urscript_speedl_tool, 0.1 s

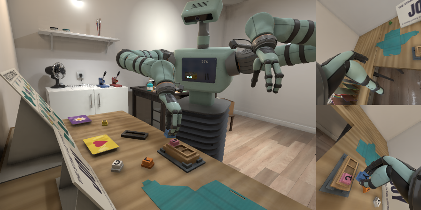R 47 195 475, -9 100 -4, 33 0 -94, 19, tips 13 22 105, 18 53 106, 3 54 105. L 300 49 464, 0 100 0, 9 0 100, 81, tips 13 10 103, 18 -89 104, 3 -90 105. Base. Camera 290, 1 24 97, 100 -3 0

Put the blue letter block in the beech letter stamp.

speedl(in_tool([0.116, 0.117, 0.041, -0.08, -0.03, -0.77]), a=5) # right
rq_move(240) # right
set_thumb([0.000, 0.000, 0.000]) # right
set_index([0.000, 0.000, 0.000]) # right
set_middle([0.000, 0.000, 0.000]) # right
speedl(in_tool([0.000, 0.000, 0.000, 0.00, 0.00, 0.00]), a=5) # left
rq_move(0) # left
set_thumb([0.000, 0.000, 0.000]) # left
set_index([0.000, 0.000, 0.000]) # left
set_middle([0.000, 0.000, 0.000]) # left
set_base([0.000, 0.000, 0.00])
